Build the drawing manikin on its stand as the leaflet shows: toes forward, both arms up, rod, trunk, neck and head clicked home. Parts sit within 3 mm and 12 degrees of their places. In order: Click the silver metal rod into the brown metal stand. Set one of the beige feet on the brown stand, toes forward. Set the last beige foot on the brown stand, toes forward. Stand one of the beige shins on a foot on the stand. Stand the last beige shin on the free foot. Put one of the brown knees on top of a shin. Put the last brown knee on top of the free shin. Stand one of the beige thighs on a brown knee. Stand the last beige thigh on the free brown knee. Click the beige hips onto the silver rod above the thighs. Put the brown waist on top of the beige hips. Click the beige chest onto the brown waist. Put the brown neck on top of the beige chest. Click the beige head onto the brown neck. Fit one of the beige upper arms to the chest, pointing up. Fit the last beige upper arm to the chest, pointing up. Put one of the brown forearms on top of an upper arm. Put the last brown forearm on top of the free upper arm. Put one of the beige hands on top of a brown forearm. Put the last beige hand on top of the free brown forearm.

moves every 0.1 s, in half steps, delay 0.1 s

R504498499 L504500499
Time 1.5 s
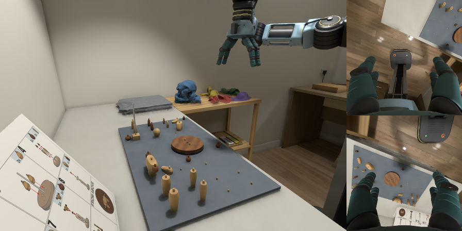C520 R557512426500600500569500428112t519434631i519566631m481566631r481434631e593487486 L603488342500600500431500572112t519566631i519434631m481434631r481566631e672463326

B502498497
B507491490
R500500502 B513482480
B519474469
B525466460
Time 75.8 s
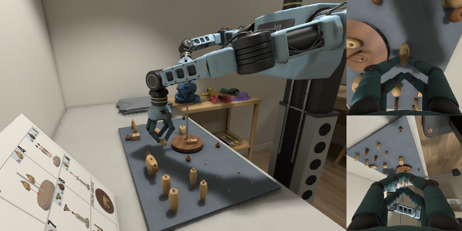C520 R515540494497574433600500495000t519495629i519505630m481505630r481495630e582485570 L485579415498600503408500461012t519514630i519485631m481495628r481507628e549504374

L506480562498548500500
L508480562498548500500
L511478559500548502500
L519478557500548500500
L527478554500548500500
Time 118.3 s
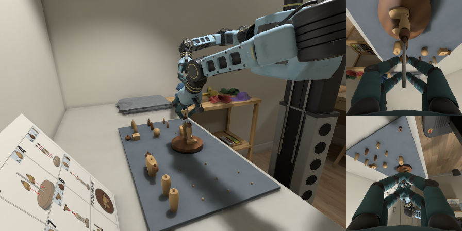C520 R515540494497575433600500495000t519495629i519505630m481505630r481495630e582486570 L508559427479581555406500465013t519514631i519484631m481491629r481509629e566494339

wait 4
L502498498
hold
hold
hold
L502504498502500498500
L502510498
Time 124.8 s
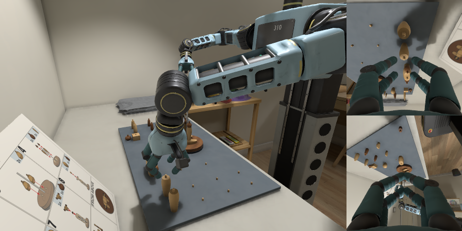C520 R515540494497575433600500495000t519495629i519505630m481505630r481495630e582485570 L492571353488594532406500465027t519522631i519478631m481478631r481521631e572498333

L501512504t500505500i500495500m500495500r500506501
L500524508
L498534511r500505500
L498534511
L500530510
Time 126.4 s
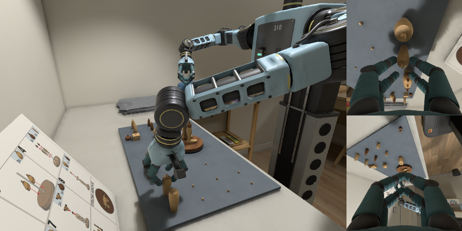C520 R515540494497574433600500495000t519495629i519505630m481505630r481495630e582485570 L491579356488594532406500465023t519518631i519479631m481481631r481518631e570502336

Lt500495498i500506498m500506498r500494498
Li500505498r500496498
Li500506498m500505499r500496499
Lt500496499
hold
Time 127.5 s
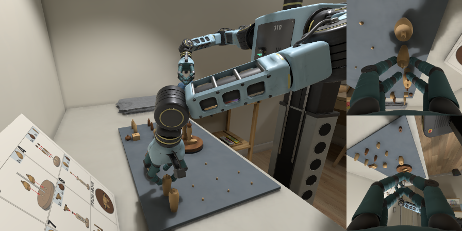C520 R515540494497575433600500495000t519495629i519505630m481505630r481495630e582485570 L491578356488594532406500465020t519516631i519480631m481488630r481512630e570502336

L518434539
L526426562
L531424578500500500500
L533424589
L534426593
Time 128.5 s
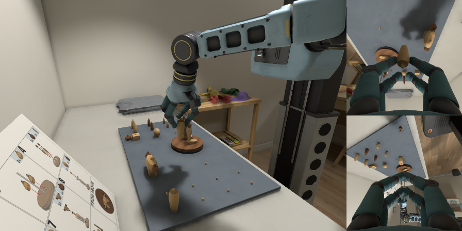C520 R515540494497574433600500495000t519495629i519505630m481505630r481495630e582486570 L502550387487594531407499464020t519516631i519480631m481488630r481512629e575487331

L541468610
L542478614
L537488611e458484538
L528506594e460490538
L518522572
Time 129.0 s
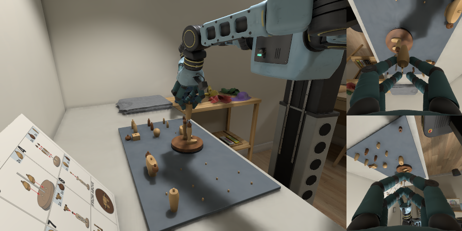C520 R515540494497574433600500495000t519495629i519505630m481505630r481495630e582486570 L510545411488594531407499465020t519516631i519480631m481488630r481512629e568484336

L510522543
hold
L503502504
hold
hold
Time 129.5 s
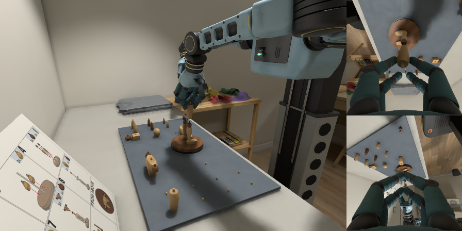C520 R515540494497574433600500495000t519495629i519505630m481505630r481495630e582485570 L511548418488594532406500465020t519516631i519480631m481488630r481512629e564484341

hold
L500506498500500498500
L500512498499500496500
L500516498
L502518498499500496500
L502518500
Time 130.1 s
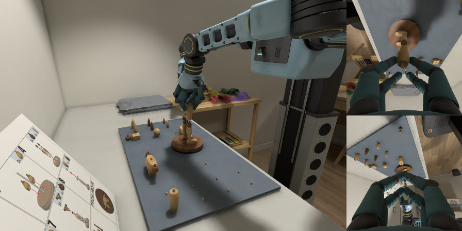C520 R515540494497574433600500495000t519495629i519505630m481505630r481495630e582485570 L511550418489594532406501465020t519516631i519480631m481488630r481512629e563484341

L502516500
hold
hold
hold
hold
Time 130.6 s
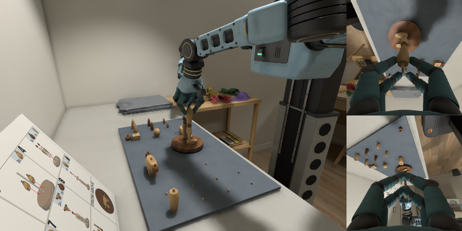C520 R515540494497574433600500495000t519495629i519505630m481505630r481495630e582485570 L511553418491595531406502465020t519516631i519480631m481488630r481512629e563486342

hold
hold
L503500495
hold
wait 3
Lt500498500i500503499
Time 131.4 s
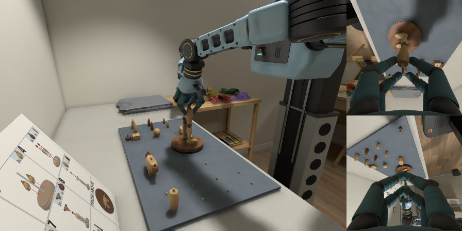C520 R515540494497574433600500495000t519495629i519505630m481505630r481495630e582485570 L511553418491594531406502465020t519516631i519480631m481488630r481512629e563486342

Lt500499500i500501500
Lt500502500i500498500m500498500r500502500
Lt500504500i500496500m500496500r500504500
Lt500508500i500492500m500489501r500510501
Lt500507500i500495500m500489501r500510501
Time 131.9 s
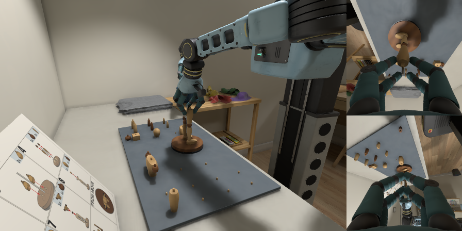C520 R515540494497574433600500495000t519495629i519505630m481505630r481495630e582485570 L511553418491594531406502465024t519518631i519478631m481487630r481514630e563486342

Li500499500r500508501
Lr500505501
hold
Lm500498500
Lm500499500r500501500
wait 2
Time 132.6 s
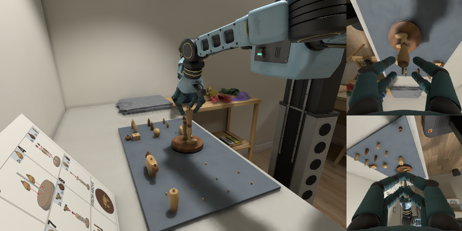C520 R515540494497574433600500495000t519495629i519505630m481505630r481495630e582485570 L511553418491595531406502465035t519525631i519474632m481475631r481525631e563486342

L510490478
L520482454
L528472423
L533470404500500502500
L528478389
L517492383
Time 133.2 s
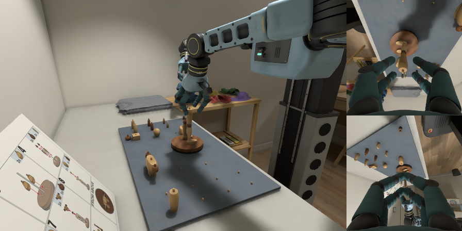C520 R515540494497574433600500495000t519495629i519505630m481505630r481495630e582485570 L514549408490594531406502465035t519525631i519474632m481475631r481525631e571485334

L498510382500500500500
L482526385
L471538389e530512484
L465544391
L463546393
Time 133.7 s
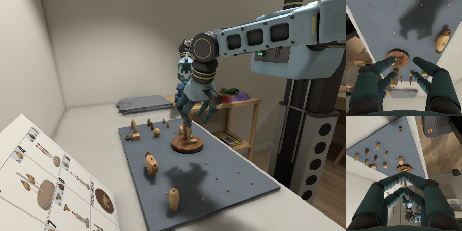C520 R515540494497574433600500495000t519495629i519505630m481505630r481495630e582485570 L513551383489594532406501465035t519525631i519474632m481475631r481525631e583487325

L464546395498498502500
L464546395
L464546395
L462546395
L462546395498500502500
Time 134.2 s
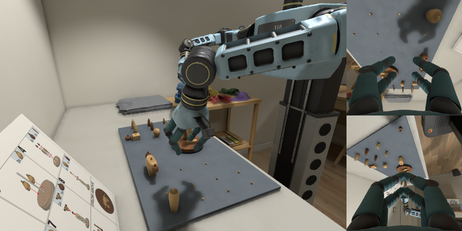C520 R515540494496575433600500495000t519495629i519505630m481505630r481495630e582485570 L505562361489594532407501464035t519525631i519474632m481475631r481525631e583491325

L465544401
L469540412499498504500
L481526443
L490514471
hold
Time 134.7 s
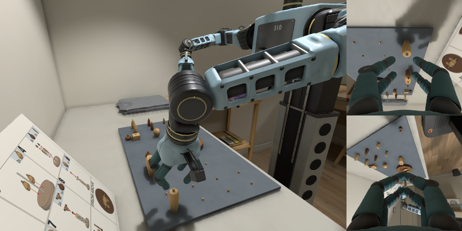C520 R515540494497575433600500495000t519495629i519505630m481505630r481495630e582485570 L497571341488594533407500464035t519525631i519474632m481475631r481525631e578497329

L500500500498500500500
hold
hold
hold
hold
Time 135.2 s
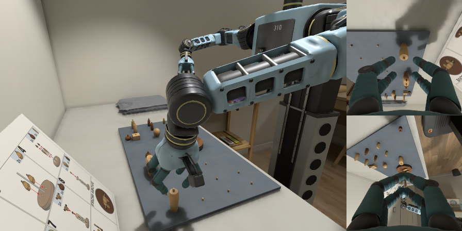C520 R515540494497575433600500495000t519495629i519505630m481505630r481495630e582485570 L497571340487594532407500464035t519525631i519474632m481475631r481525631e577497329

hold
L502498502
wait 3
L501518506
L498536513
L497546515
L496540513
hold
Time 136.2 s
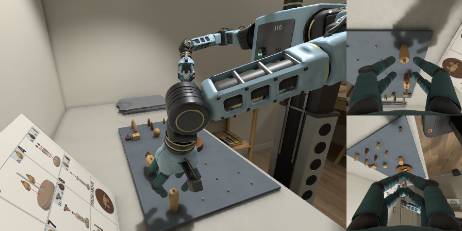C520 R515540494497575433600500495000t519495629i519505630m481505630r481495630e582485570 L496576342488594532407500464035t519525631i519474632m481475631r481525631e576499331

L501510504
hold
hold
hold
Lt500495500i500506500m500505500r500495500
hold
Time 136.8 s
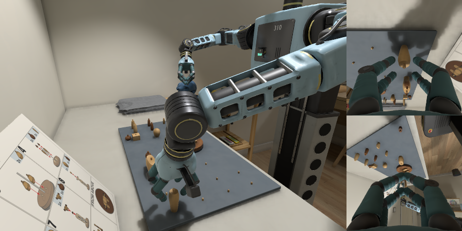C520 R515540494497575433600500495000t519495629i519505630m481505630r481495630e582485570 L496579343487594532407500464035t519525631i519474632m481475631r481525631e575501332

Lt500495500i500506500r500495500
Lt500495500i500506500m500505500r500495500
Lt500498500i500502499m500502500r500498500
Lt500497499i500506498m500505499r500495499
Lt500497498i500507497r500496498
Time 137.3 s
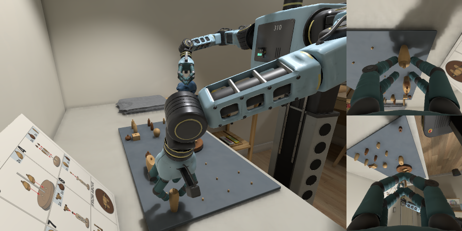C520 R515540494497575433600500495000t519495629i519505630m481505630r481495630e582485570 L496579343487594532407500464022t519519631i519481632m481482631r481518631e575501332

Lt500495499i500508498m500505499r500495499
Lt500495499r500496499
hold
Lm500502499
hold
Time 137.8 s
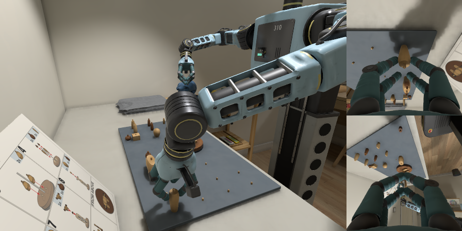C520 R515540494497575433600500495000t519495629i519505630m481505630r481495630e582485570 L496579343487594532407500464020t519518631i519482631m481487630r481513629e575501332

Li500508497
L502490500
L502476502
L499458518i500508498r500499500
L494444546t500494498m500501500r500499499
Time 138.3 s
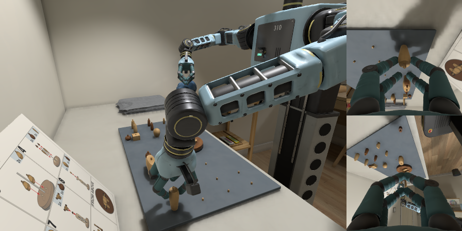C520 R515540494497575433600500495000t519495629i519505630m481505630r481495630e582485570 L496577343487594532407500464020t519518631i519482631m481488629r481512629e575500331

L490436575e494466499
L486436598i500509497r500499499e481462508
L484440611i500510497r500499500e474466515
L483442617
L483444617
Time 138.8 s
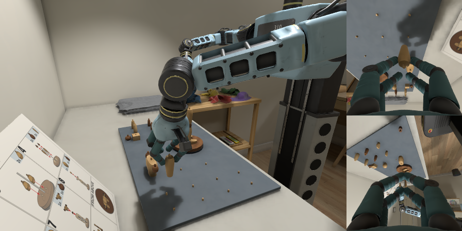C520 R515540494497574433600500495000t519495629i519505630m481505630r481495630e582485570 L493564361487594531407499464020t519518631i519482631m481489629r481511629e574493331

L483444617
L488446618
L496446619
L509448621
L518450619
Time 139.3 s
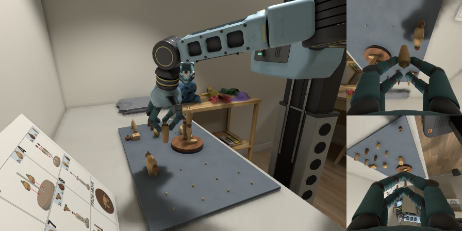C520 R515540494497575433600500495000t519495629i519505630m481505630r481495630e582485570 L490553386487594531407499464020t519518631i519482631m481489629r481510629e567488337

L531454618
L538458617502502500500
L544460616e478468533
L548462615
L551470610502500500500
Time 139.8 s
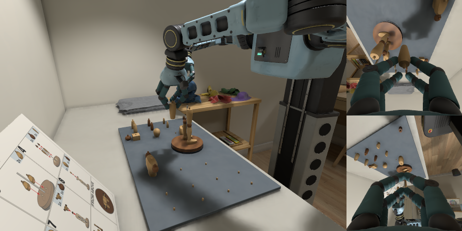C520 R515540494497575433600500495000t519495629i519505630m481505630r481495630e582485570 L497544412487594531407499464020t519518631i519482631m481489629r481510629e562482343

L556488603
L555514575
L545542534
L531546502
L517532491
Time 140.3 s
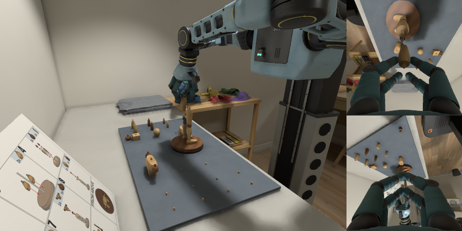C520 R515540494497574433600500495000t519495629i519505630m481505630r481495630e582485570 L507545428487594532407499464020t519518631i519482631m481489629r481510629e558479350

hold
hold
L504500499
hold
L504500497
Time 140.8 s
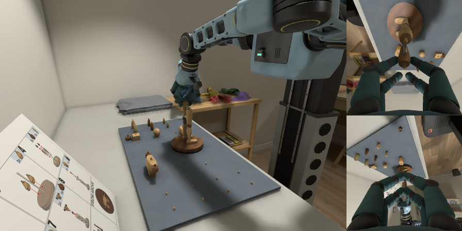C520 R515540494497574433600500495000t519495629i519505630m481505630r481495630e582485570 L508548428488594532407500464020t519518631i519482631m481489629r481510629e558481348

L501504496
L502510498
L502516498
L504518499
L502518498
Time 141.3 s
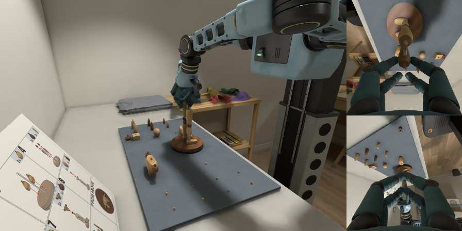C520 R515540494497574433600500495000t519495629i519505630m481505630r481495630e582485570 L508550427488594532407500464020t519518631i519482631m481489629r481510629e558481348

L502516498
hold
hold
hold
hold
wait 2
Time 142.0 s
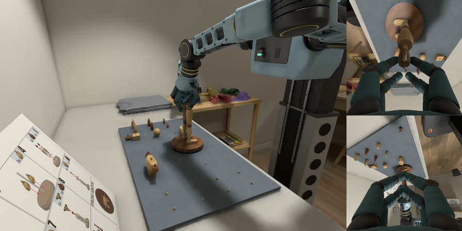C520 R515540494497574433600500495000t519495629i519505630m481505630r481495630e582485570 L508553427488594532407500464020t519518631i519482631m481489629r481510629e558483349

L504500497
hold
hold
L504498497
hold
hold
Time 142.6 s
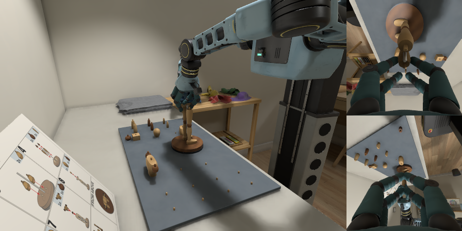C520 R515540494497574433600500495000t519495629i519505630m481505630r481495630e582485570 L508553427488594532407500464020t519518631i519482631m481489629r481510629e558483348

hold
Lt500497499i500505499
Lt500501500i500499500
Lt500502500i500498500m500498500r500502500
Lt500504500i500496500m500495500r500505500
Lt500507500i500493500m500490501r500510501
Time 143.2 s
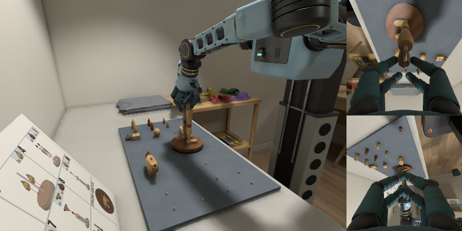C520 R515540494497574433600500495000t519495629i519505630m481505630r481495630e582485570 L508553427488594532407500464023t519519631i519480632m481488629r481511629e558483348

Lt500505500i500495500m500490502r500511502
Lm500492502r500509502
Lm500495501r500506501
Lm500497500
Lm500498500
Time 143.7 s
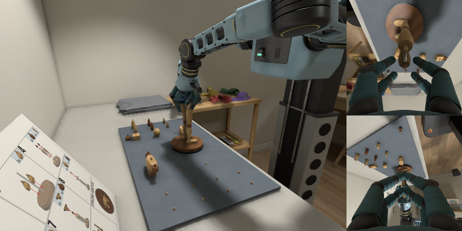C520 R515540494497574433600500495000t519495629i519505630m481505630r481495630e582485570 L508553427488594532407500464034t519525631i519475632m481477631r481523631e558483348

hold
Lr500501500
hold
Lm500499500
R503502493t500516491m500474483 L503496495
R498522470502498500500t500507495i500485490m500485490r500516490 L510480480502500502500
R493544442504494499500t500489500i500506499m500507499r500494499 L520462457504500501500
R491560420506492499500t500480502i500523502m500523502r500478502 L531444429509498504500
R489568408506492501500t500478502i500524502m500523502r500476502 L541436407513498506500
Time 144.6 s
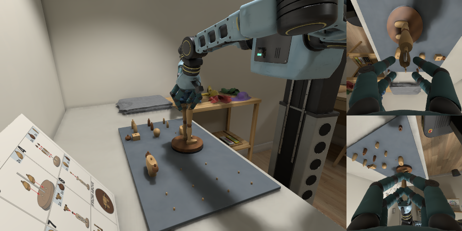C520 R515543490498575434600499496000t519492629i519505629m481506629r481494629e578487569 L510550425487593533407500464034t519525631i519475632m481475631r481525631e560482345

R490570404506492501500i500519502 L549440391515496505500
R490570404507492503500m500509500r500491500 L555450384517498505500
R490572406507492503500 L559468379517498505500e635512417
R488572407507494503500 L560482377515498505500
R488572407507494503500 L560492377515498505500
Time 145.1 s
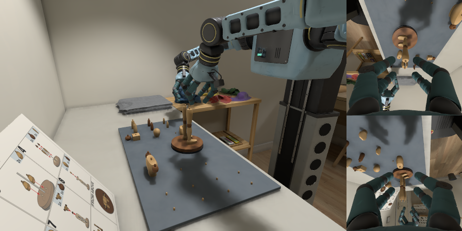C520 R512558471503578437600499503042t519471631i519529631m481529631r481471631e560500561 L519539403482589543408499462034t519525631i519474632m481475631r481525631e583482325

R488572407506494501500e429552428 L560496377515498505500
R489568410506492501500e437546426 L560500375515498505500
R489560423505494503500e446538429 L560502375515498505500
R494540448505496503500 L560504375515498505500
L562506376515498505500
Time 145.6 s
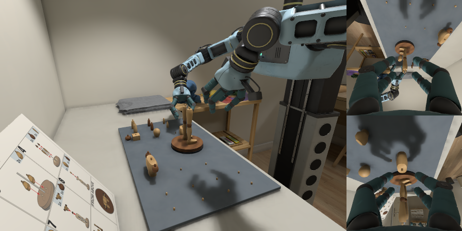C520 R509574451506580441600499509043t519471631i519529631m481530631r481471631e546511547 L531537376477582552408500460034t519525631i519474632m481475631r481525631e614488317

R501506494 L560510379515496505500
L554512388513496506500
L538510424509498504500
L519506460
hold
